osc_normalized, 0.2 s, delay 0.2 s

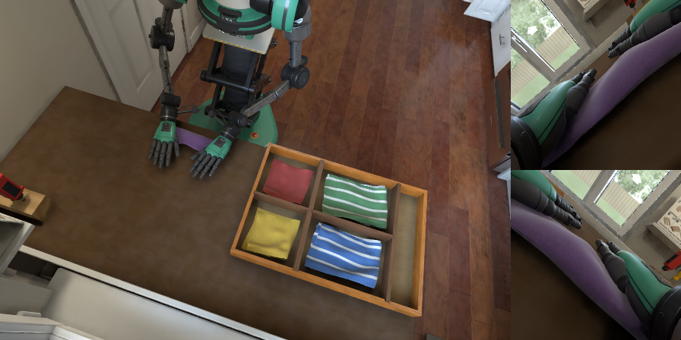R 582 -79 690, 48 13 -87, 84 23 50, 30, tips 55 104 74, 26 144 96, 4 153 102, -18 145 97, -40 123 85. L 575 72 689, 49 -12 -87, -84 22 -50, 30, tips 56 -104 74, 27 -144 97, 4 -154 102, -18 -145 97, -40 -123 85. Base. Camera 1098 355 1764, -47 -8 -88, -30 95 7

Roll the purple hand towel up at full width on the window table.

[0.000, 0.001, 0.034, 0.000, 0.000, 0.000, 0.39, 0.000, 0.000, 0.000, 0.000, 0.000, 0.000, 0.000, 0.000, 0.000, 0.000, 0.000, 0.000, 0.000, 0.000, 0.000, 0.008, -0.003, 0.037, 0.000, 0.000, 0.000, 0.37, 0.000, 0.000, 0.000, 0.000, 0.000, 0.000, 0.000, 0.000, 0.000, 0.000, 0.000, 0.000, 0.000, 0.000, 0.000, 0.000, 0.000, 0.000]
